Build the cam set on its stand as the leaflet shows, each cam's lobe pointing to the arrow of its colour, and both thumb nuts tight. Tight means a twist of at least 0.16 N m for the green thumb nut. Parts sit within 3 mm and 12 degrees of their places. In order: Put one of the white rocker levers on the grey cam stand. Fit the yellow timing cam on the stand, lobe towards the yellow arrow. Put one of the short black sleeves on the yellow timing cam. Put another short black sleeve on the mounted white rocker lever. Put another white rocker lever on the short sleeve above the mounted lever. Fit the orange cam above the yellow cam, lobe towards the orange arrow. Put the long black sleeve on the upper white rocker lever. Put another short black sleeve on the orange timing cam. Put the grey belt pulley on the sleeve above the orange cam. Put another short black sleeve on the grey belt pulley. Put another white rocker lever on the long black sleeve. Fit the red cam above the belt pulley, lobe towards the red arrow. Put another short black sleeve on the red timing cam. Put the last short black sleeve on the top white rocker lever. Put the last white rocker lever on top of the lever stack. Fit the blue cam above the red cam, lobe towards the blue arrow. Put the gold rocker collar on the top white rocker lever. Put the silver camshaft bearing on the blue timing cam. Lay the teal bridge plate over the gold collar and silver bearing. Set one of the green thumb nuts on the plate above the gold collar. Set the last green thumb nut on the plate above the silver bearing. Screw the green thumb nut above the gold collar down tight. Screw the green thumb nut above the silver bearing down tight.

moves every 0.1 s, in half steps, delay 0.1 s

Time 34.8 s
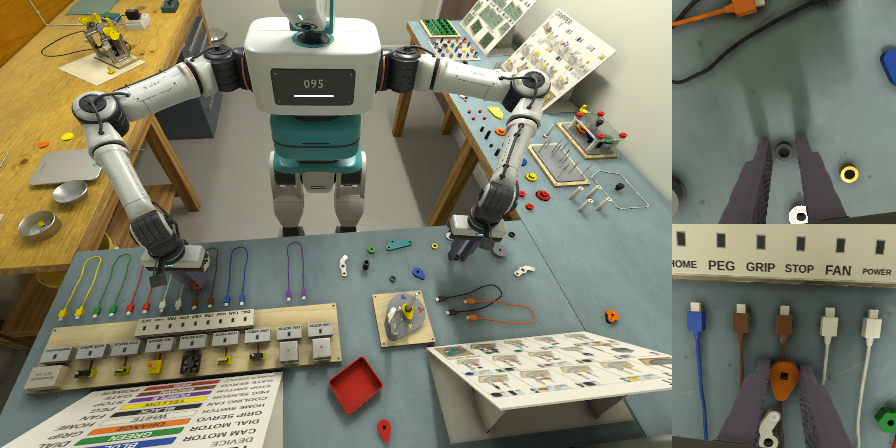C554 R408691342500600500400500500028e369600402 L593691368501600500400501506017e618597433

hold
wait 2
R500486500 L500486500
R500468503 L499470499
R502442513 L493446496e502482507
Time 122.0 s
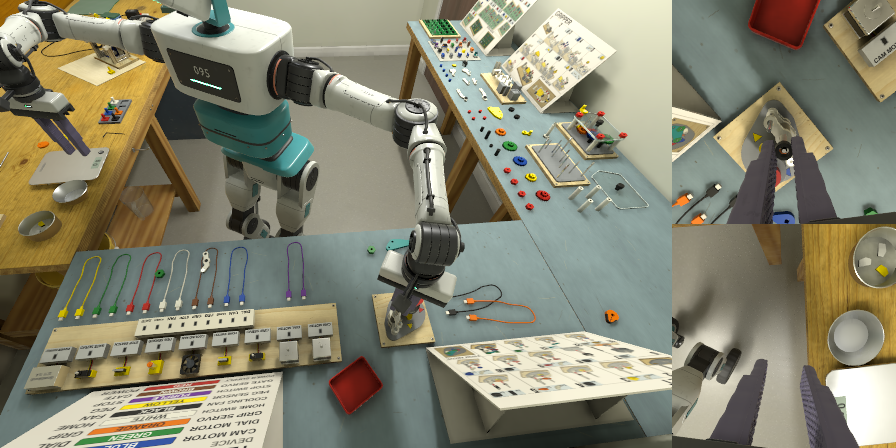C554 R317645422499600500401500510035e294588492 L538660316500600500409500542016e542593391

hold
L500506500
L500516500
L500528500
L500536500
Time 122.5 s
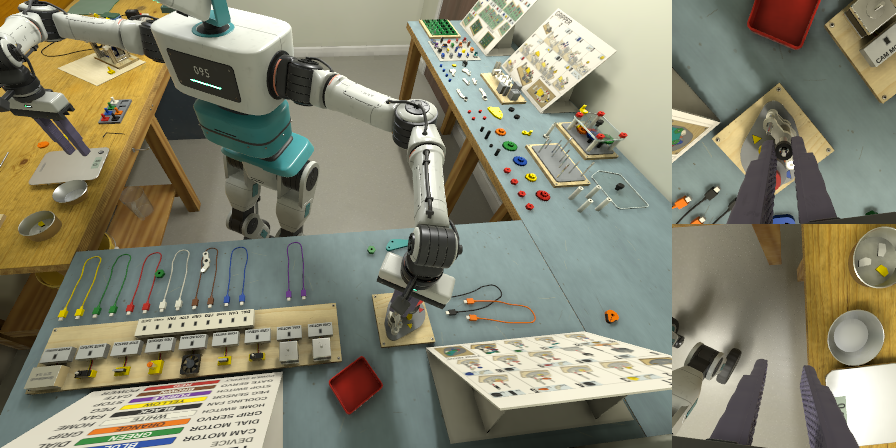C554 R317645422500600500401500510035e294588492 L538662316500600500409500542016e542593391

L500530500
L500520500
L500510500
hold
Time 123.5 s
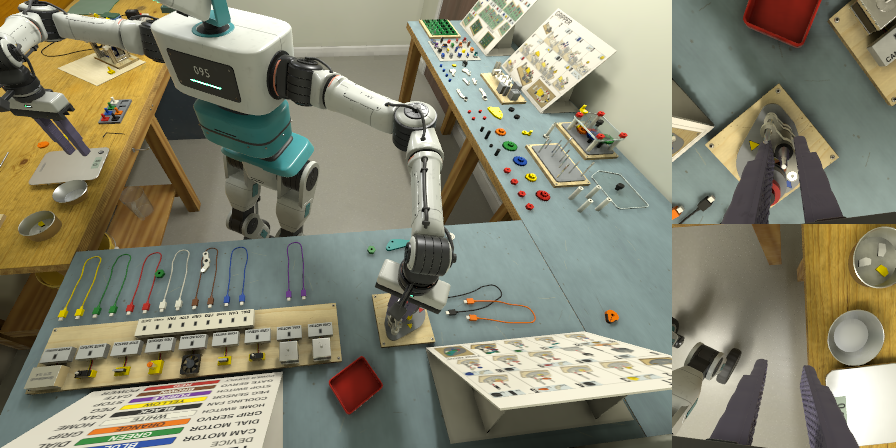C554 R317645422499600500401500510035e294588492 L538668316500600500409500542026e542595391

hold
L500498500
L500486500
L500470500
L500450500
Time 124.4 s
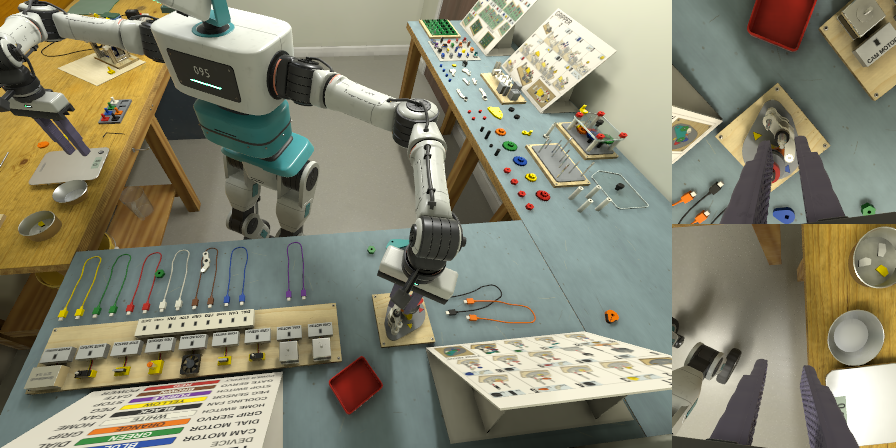C554 R317645422499600500401500510035e294588492 L537656317500600500410500544023e542593392

L426510528500540500500
L407518536500550500500
L393522542501556501500e501500504
L389522543501560501500e496492496
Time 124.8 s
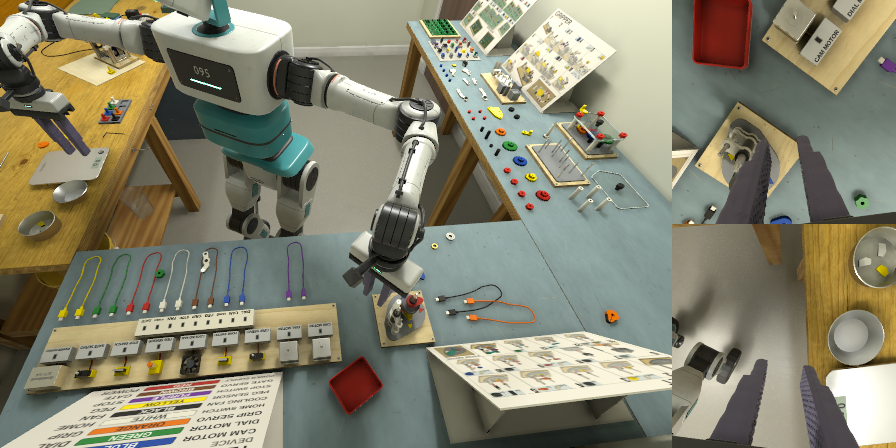C554 R317645422499600500401499510035e294588492 L521657322501600499427501568027e544594394

L389522543501560501500
L389522543501560501500
L388522542501560501500
L388522542501558501500
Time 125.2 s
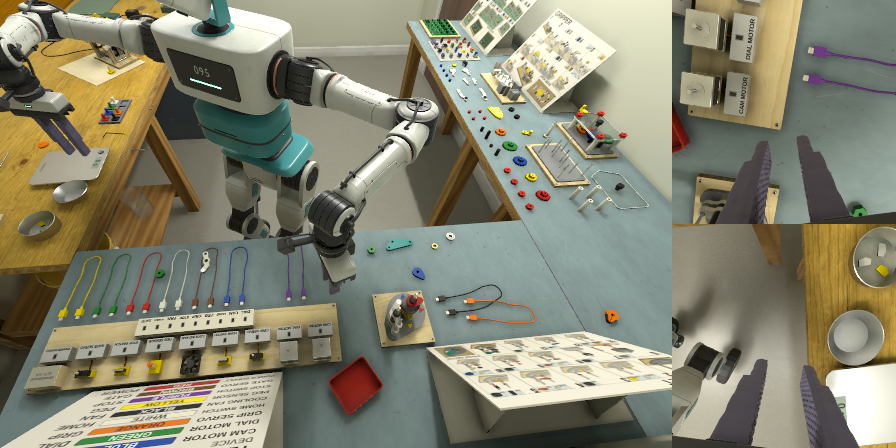C554 R317645422499600500401499510035e294588492 L496662332501600499465501594027e542593391

L389522543501558501500
L389522543501560501500e451480456
L389520543501560501500
L390520542500558503500
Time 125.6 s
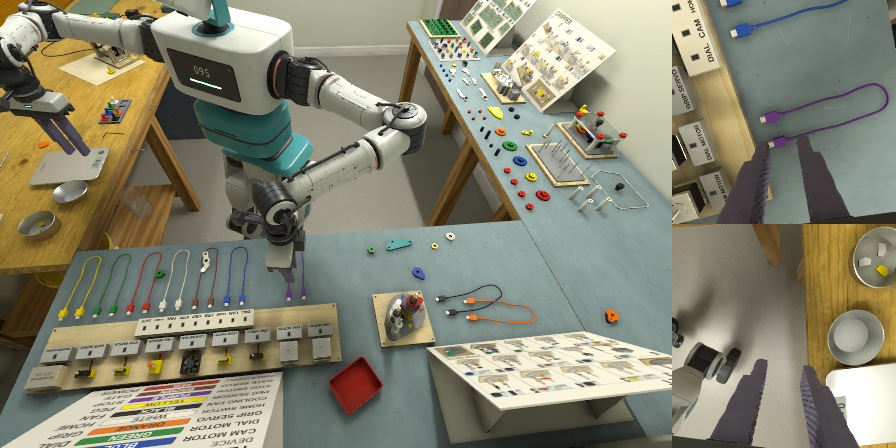C554 R317645422499600500401499510035e294588492 L472667341501600500510500599027e533590382

L390522542501558501500
L389520540501560501500e416492452
L388522542500560503500e410490458
L390522542500558503500
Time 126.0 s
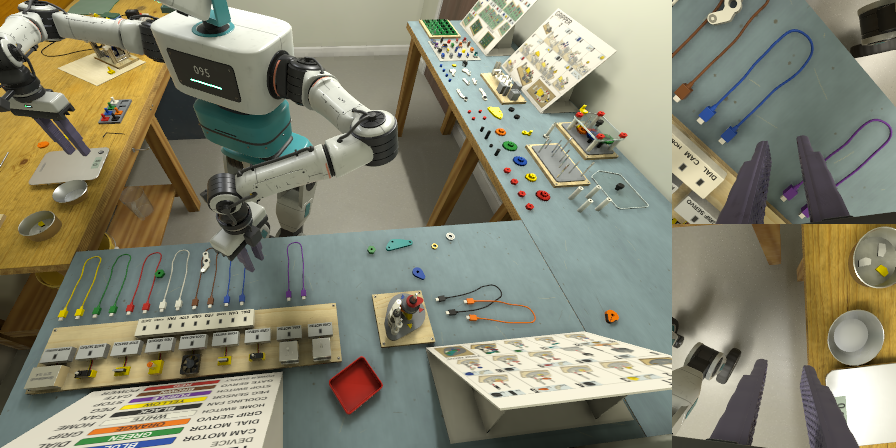C554 R317645422499600500401499510035e294588492 L447671350501600500553499585027e516587371

L393520542500558500500
L396520539500556500500
L404522536500550503500e409508485
L430536527500538503500
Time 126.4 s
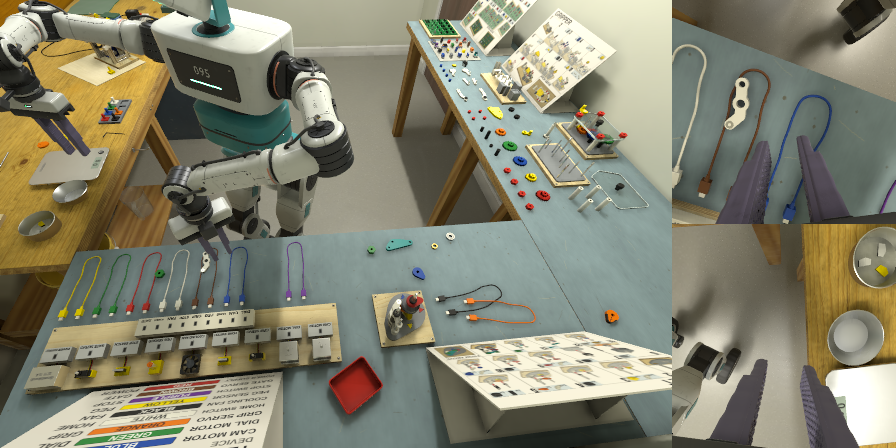C554 R317645422499600500401499510035e294588492 L423676359501600500585499553027e494588363

L454546516500524503500
L479544507501512501500
L494534500
L500518500499500501500
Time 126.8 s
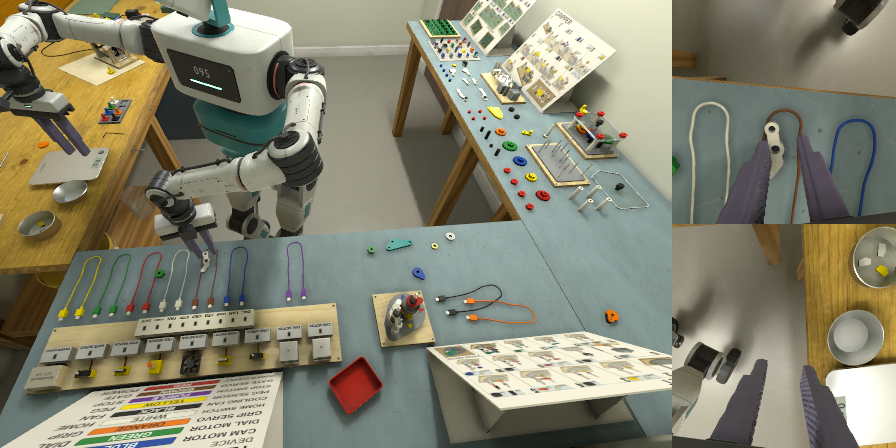C554 R317645422499600500401499510035e294589492 L411685363501600500594499534027e482593362

hold
hold
L500500497
hold
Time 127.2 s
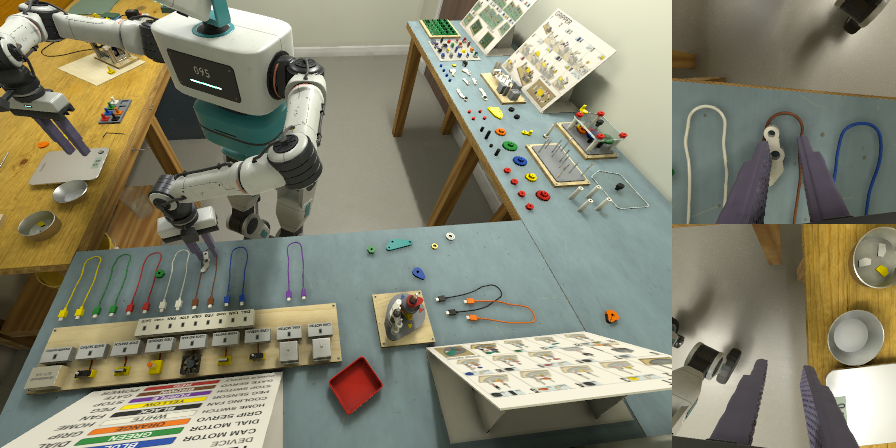C554 R317645422499600500401500510035e294589492 L411687363500600500594500534027e482594362

L494504492
L491510486
L491514489
L494516492
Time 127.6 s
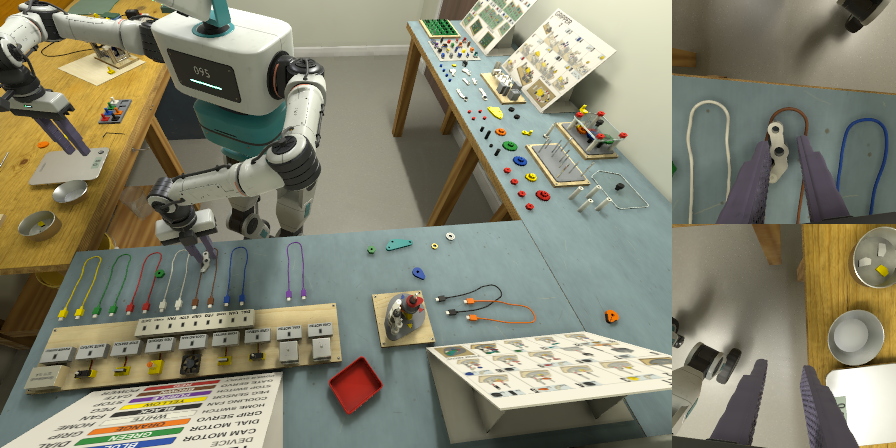C554 R317645422499600500401500510035e294589492 L410688362500600500594500534027e480595362

hold
L499504499
L500500500500498500473
hold
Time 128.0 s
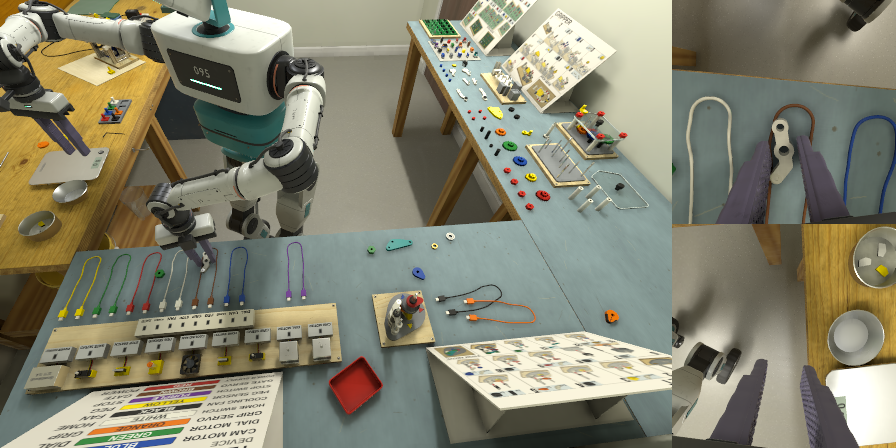C554 R317645422499600500401499510035e294589492 L409690360500600500594500534027e479596362

hold
hold
hold
hold
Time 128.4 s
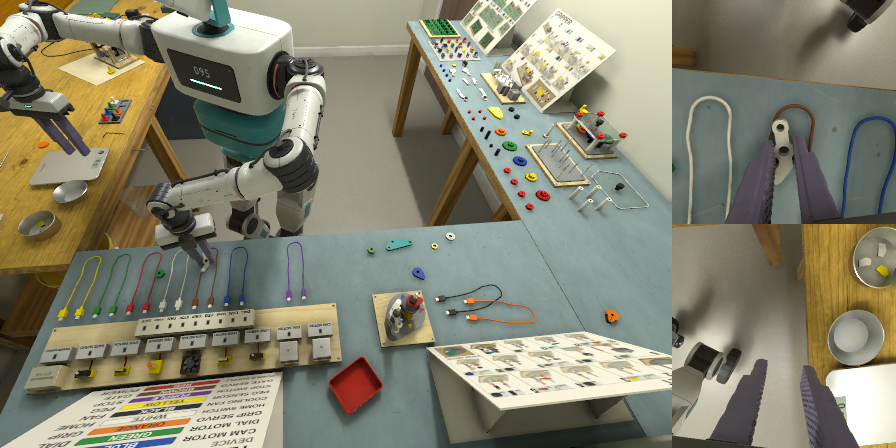C554 R317645422499600500401500510035e294589492 L409690360500600500594500535018e479596362

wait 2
R508504491500504500503 L500486500
R519510480500512500500 L501472499
R533516463500522500500 L511458494500492500500
R548524444500530500500 L527452490500482500500e534468502
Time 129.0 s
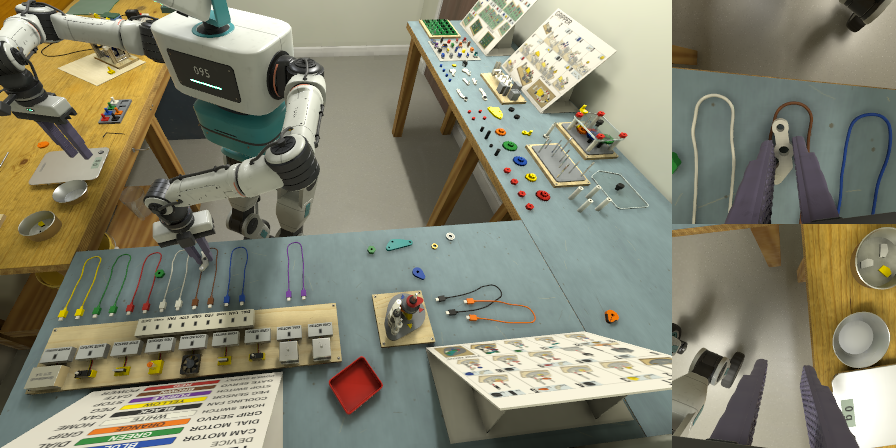C554 R320647419499600500401500517035e294588490 L410686360500600500594500535018e480595362

R564532428500540500500 L553460482500466500500e557470505
R573538418500546500500 L577474472500450500500e575482509
R579540415497548500500 L597480466500438500500e591488515
R579538415497550500500 L608476463501430499500e599490524
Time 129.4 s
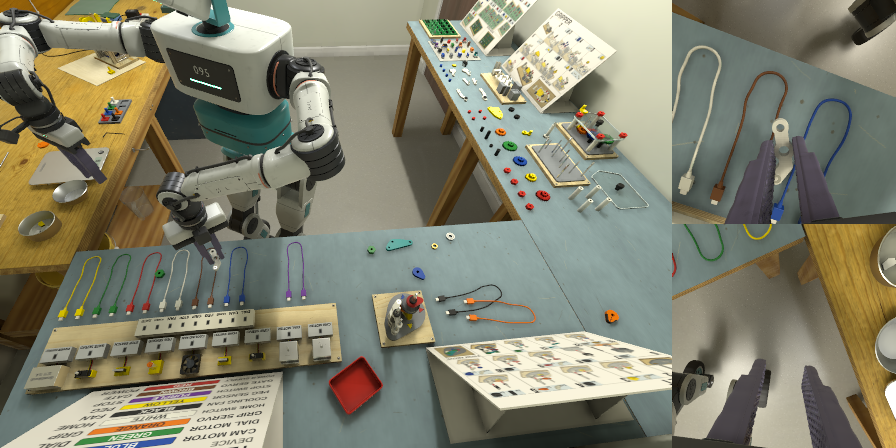C554 R335654402499600501411499546038e297586470 L423678355499600499578501562018e492589363

R578538414497550500500 L612474461501428499500e600490532
R578540414497548500500 L612476461501428499500
R578538414497548500500 L611476460501428499500
R578538414499550499500 L611474460501428499500
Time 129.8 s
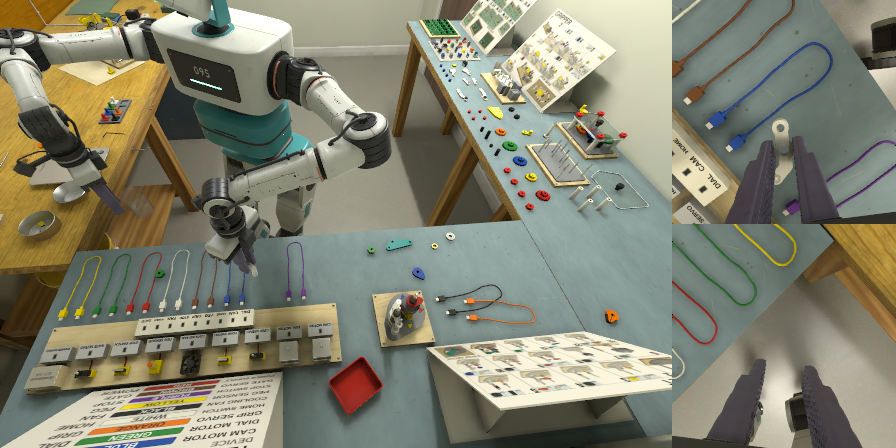C554 R353663384499600501435499576038e308588447 L448672347499600500533500594018e515588370

R578538414499550499500 L612474458499428499500
R576538412497548500500 L614474460499426499500e566506550
R575538414497548500500 L612474461500426497500e553502546
R572540419497546500500 L611474460501428499500
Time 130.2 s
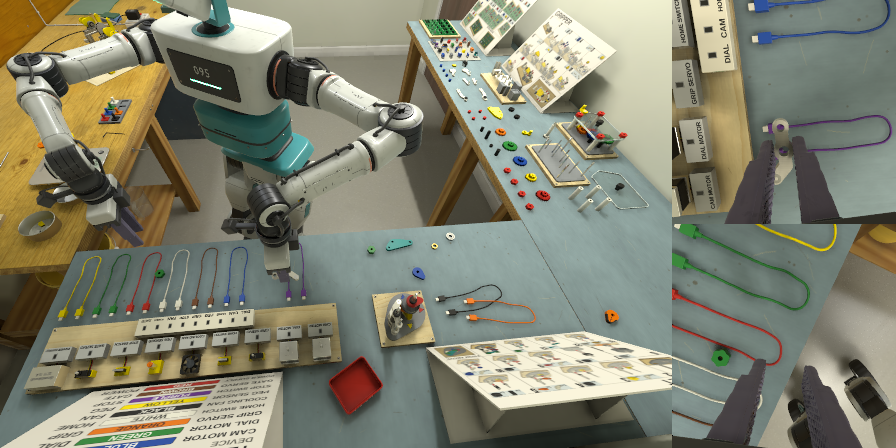C554 R370671365500600501468499595038e326593427 L474666338499600499477500597018e532590382

R554550438497534500500 L611476460501428499500
R535556458497522500500 L611476460500428497500
R514548477497512500500 L611474460499428499500
R503536491 L611474460499428499500
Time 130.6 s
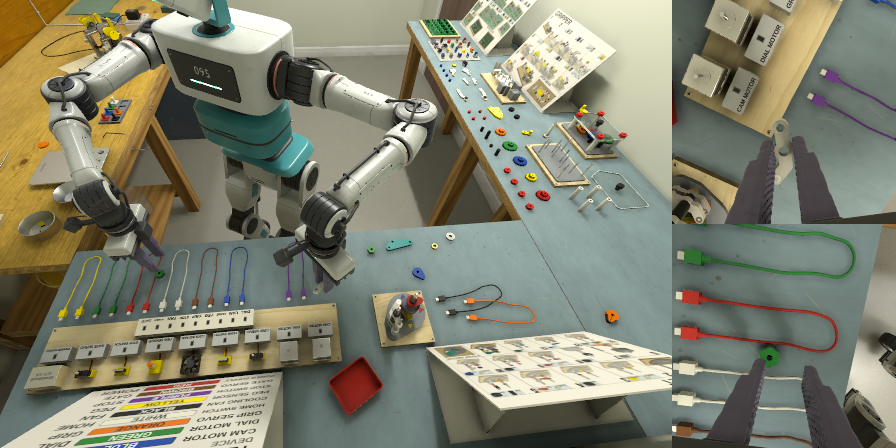C554 R382682353500600501491499600038e344600417 L499661330499600500428500570018e541592391

R499518499 L611474460500428497500
R499506499499500501500 L610474461500428497500
R499500499 L603476463499432499500
L591480466499440499500e491488489
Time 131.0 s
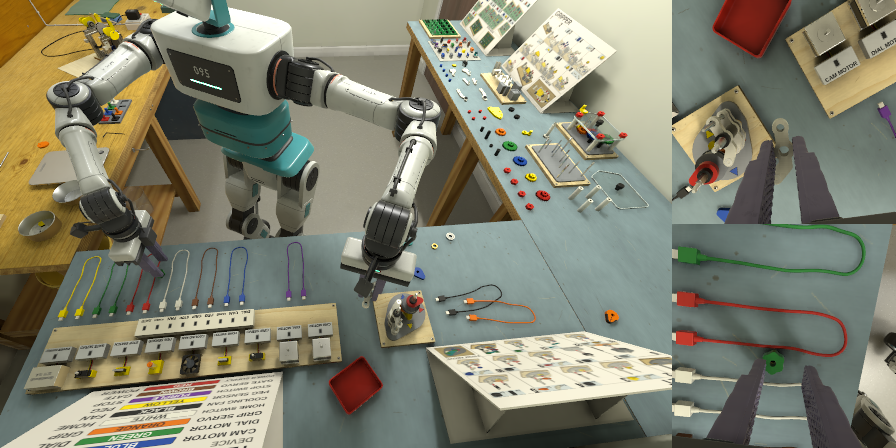C554 R381686353499600500492500600038e346603417 L523655322499600500402499521018e544594394

L572490472500454497500e488486486
L549500478500468497500e490494490
L525514488500484497500e494502494
L508522494499494499500e500502503
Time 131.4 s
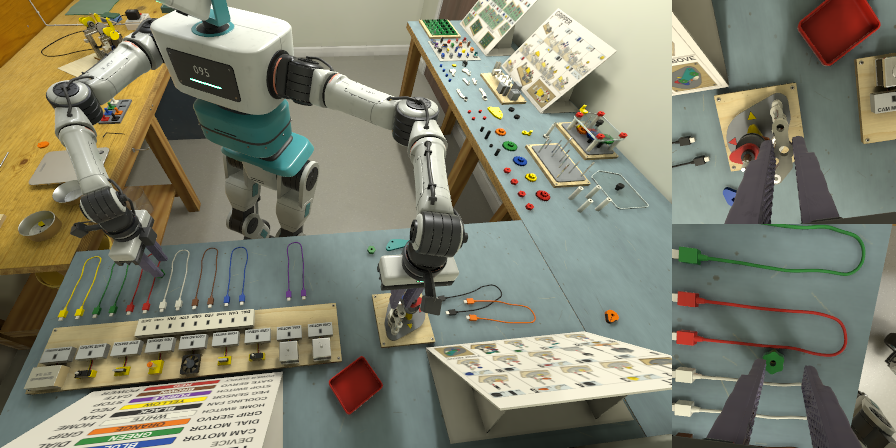C554 R381686353499600500491500600038e346603417 L538654317499600500401499488018e542592392

L503516497
hold
hold
hold
L500510500
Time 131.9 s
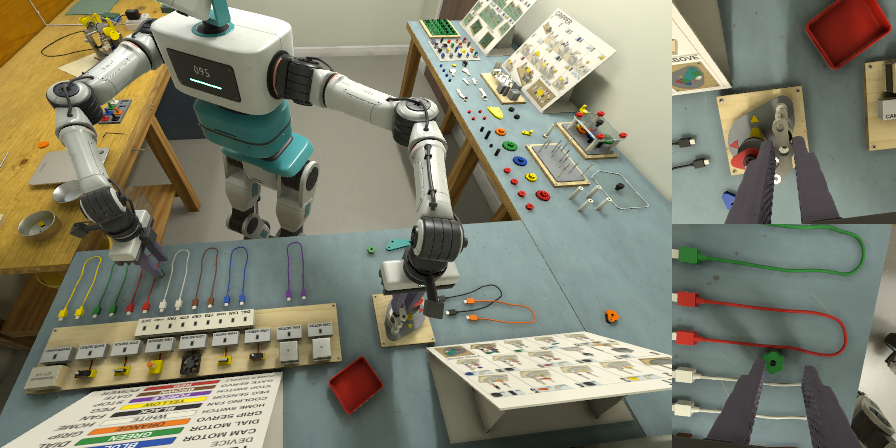C554 R381686353499600500491500600038e346603417 L538657316500600500401500487018e542592391

L500520500
L500528500
L500530500
L500528500
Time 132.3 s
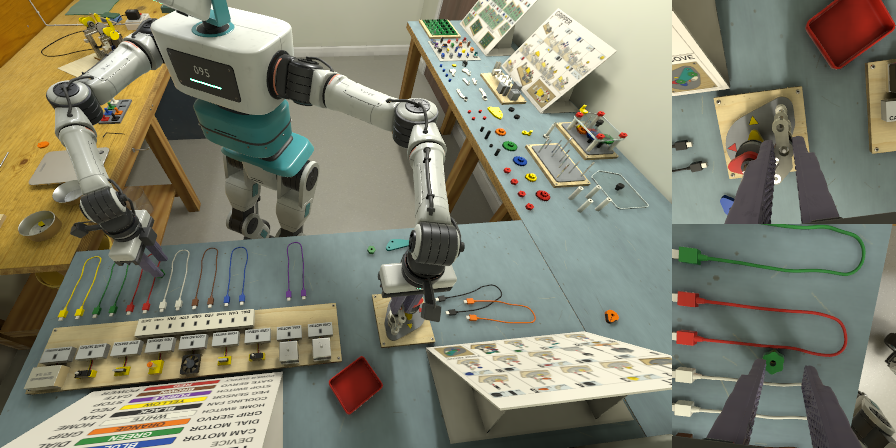C554 R381686353499600500491500600038e346603417 L538661316500600500401500487018e542593391

L500524500
L500514500
hold
L500500500
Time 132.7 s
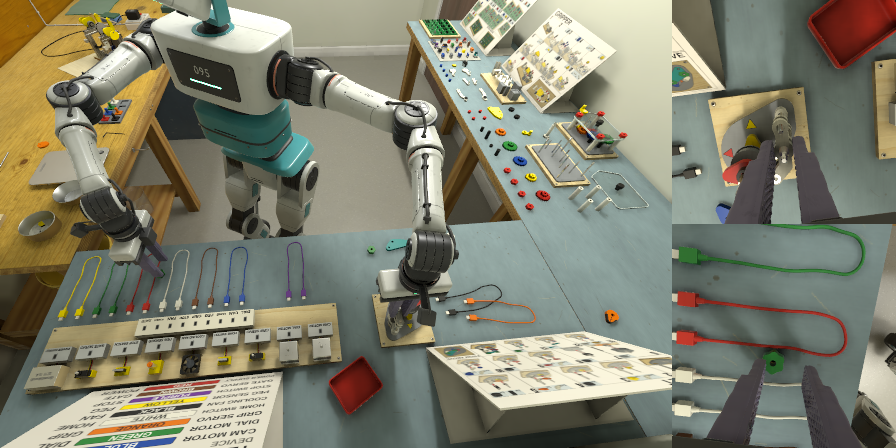C554 R381686353499600500491500600038e346603417 L538666316500600500401500487018e542594391

hold
L500500500500500500510
L500500500500500500508
hold
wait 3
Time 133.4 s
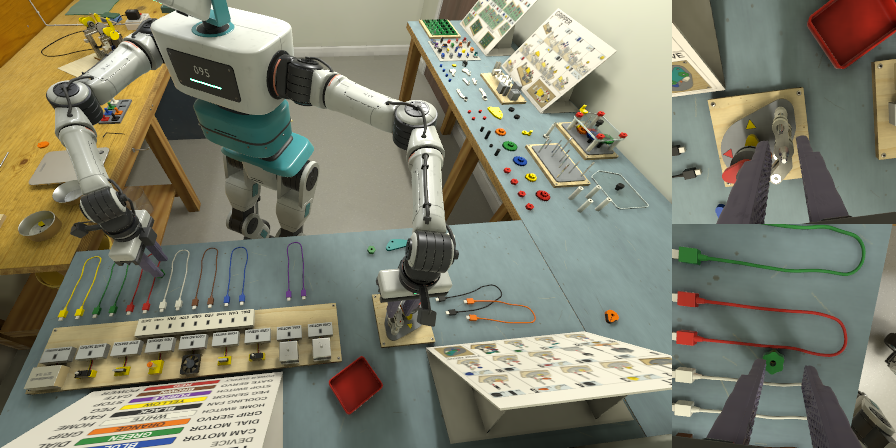C554 R381686353499600500491500600038e346603417 L538666316500600500401500487026e542594391

R500500500500498500500 L500498500
R499498499500490500500 L500490500
R499498499501480499500 L500476500
R499496496501462499500 L500450500
R500494494500442500500 L496430501
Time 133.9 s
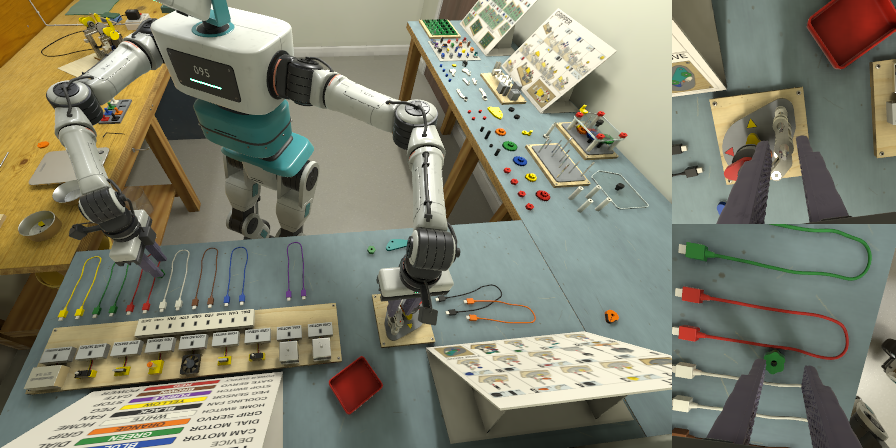C554 R381686352500600500484500599038e346603417 L538663316500600500401500487026e542593392

R498490493499432499500 L480424509500502500500
R496490493500428500500 L461428518501504499500
R494492492500426500500 L437452528501508499500
R497492492500428500500 L416478538500510500500
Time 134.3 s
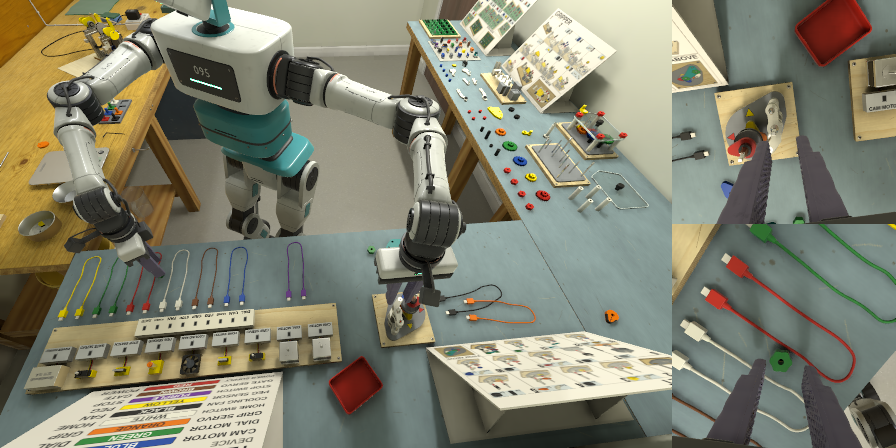C554 R381684351500600500439500579038e347603416 L534647318500600499401500489026e542591392

R497496494500442500500 L405494544501510501500
R499500496500456500500 L399500544501510501500e500492503
R499512496500474500500 L398504546501510501500e497490497
R500520497 L399504544501510501500
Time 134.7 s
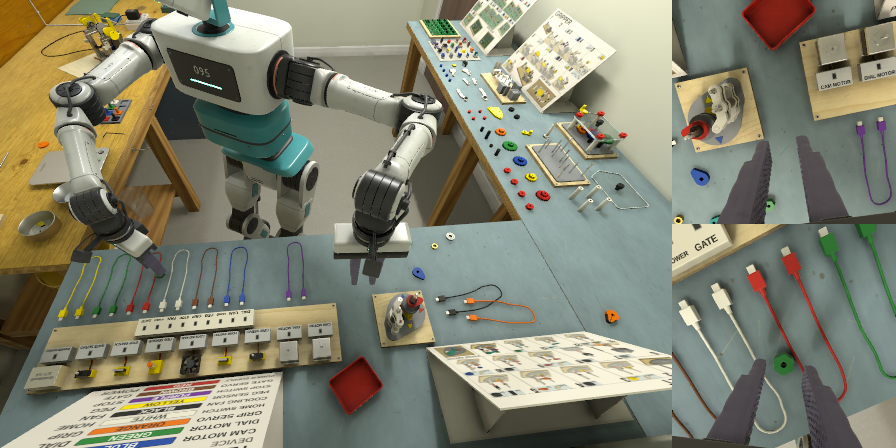C554 R380683350500600501410500544038e348603416 L514644327501600499400501496026e544591394

R500514500 L410506541503510503500
L426504534503508503500
R500500500 L447504524501506501500
L466502515
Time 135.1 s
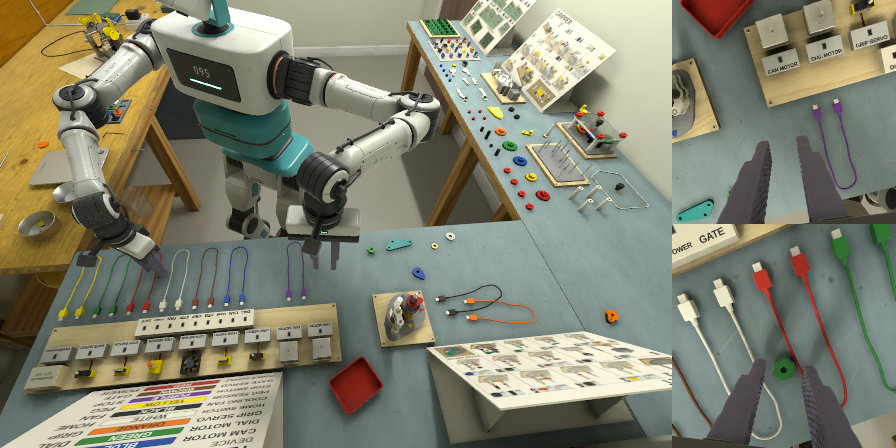C554 R380686349500600501408500540038e349604416 L494645335501600499400501503026e542590392

L485502507
hold
hold
R501510501
